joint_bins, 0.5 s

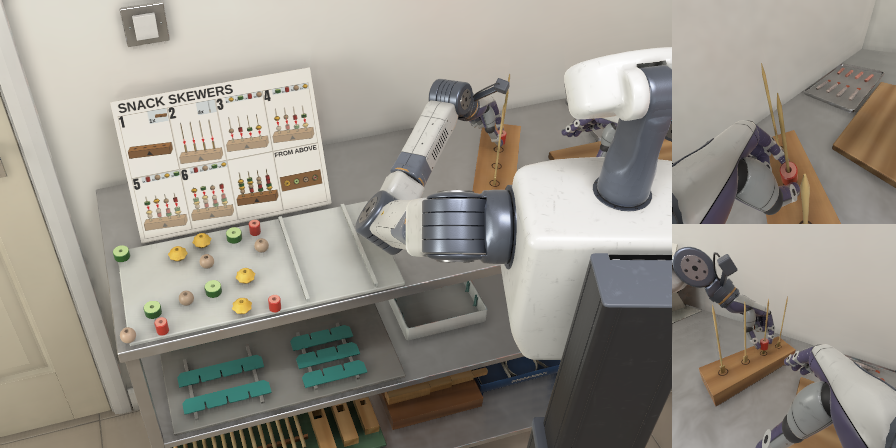R joints 74 56 -84 115 -117 36 -124, 535 -93 153, -3 48 -88, 94 32 14, 96, tips 15 -12 123, 21 106 124, 4 106 125, -13 107 122, -28 104 102. L joints 44 17 -32 79 49 -65 27, 668 54 90, -9 -50 -86, -98 19 0, 14, tips 15 -25 124, 15 -65 125, 7 -44 64, -10 -42 58, -22 -41 52. Torso joints 730. Base. Camera -840 372 1261, 72 3 -69, 2 -100 -1

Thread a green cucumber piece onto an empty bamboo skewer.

128 128 128 128 128 128 128 255 128 128 128 128 128 128 128 128 128 128 128 128 128 128 128 128 128 128 128 128 128 128 57 128 129 128 128 123 128 128 129 134 128 129 133 128 129 132 128 128 128 128
